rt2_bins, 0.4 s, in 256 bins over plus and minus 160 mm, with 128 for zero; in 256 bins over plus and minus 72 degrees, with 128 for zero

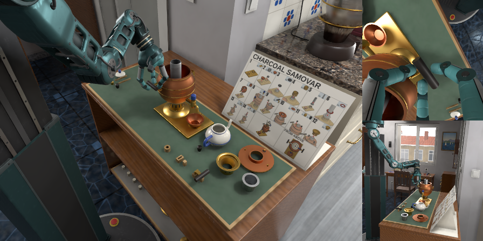R 83 450 206, 4 0 -100, -100 7 -4, 27, tips 0 -21 152, 21 12 152, -16 9 152. Base. Camera 475 -304 778, -26 70 -67, 94 35 0

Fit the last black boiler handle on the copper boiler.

0 128 128 134 128 128 128 192 128 128 129 127 128 128 128 128 128 128 128 128
